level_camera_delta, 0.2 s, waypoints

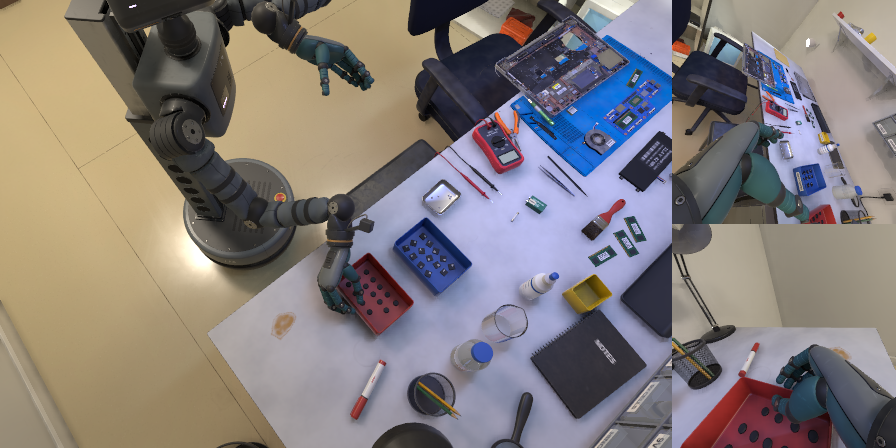R 43 969 204, 49 64 -59, -70 -11 -70, 16, tips 15 31 124, 21 61 125, 4 61 126, -12 62 122, -28 64 109. L 27 746 636, 43 27 -86, -81 -31 -50, 96, tips 15 12 123, 21 -106 124, 4 -106 125, -13 -107 122, -28 -104 102. Camera 1016, 0 92 38, 100 0 0

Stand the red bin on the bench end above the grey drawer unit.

R503508497501499500486t500506500i500492500m500491500r500491500l500490500 L500500500500500500500
